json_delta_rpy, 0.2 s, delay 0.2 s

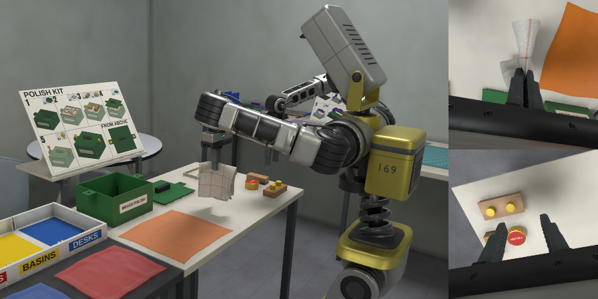R 394 -173 148, 0 1 -100, 0 100 1, 50. L 476 69 168, -1 0 -100, 1 100 0, 3. Base. Camera -290 1190 610, 53 -80 -27, -83 -56 4

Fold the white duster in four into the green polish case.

{"left": {"grip": 0.00}}
